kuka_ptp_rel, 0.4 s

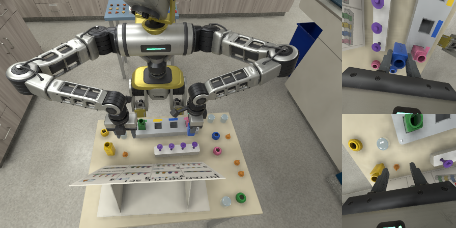R joints 95 43 -101 122 -91 81 -100, 358 -137 947, 0 1 -100, 4 100 1, 52. L joints 106 42 -114 128 -89 73 -7, 331 140 944, 0 0 -100, -100 -1 0, 32. Torso joints 430. Base. Camera 747 8 1614, -59 6 -81, 7 100 2

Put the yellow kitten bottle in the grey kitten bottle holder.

R: PTP_REL {A1 -0.42, A2 11.16, A3 -0.44, A4 -2.69, A5 -0.71, A6 0.26, A7 -12.97}
L: PTP_REL {A1 -2.41, A2 -12.17, A3 2.89, A4 2.86, A5 -1.72, A6 -0.52, A7 16.16}
L: GRIP(24.7)
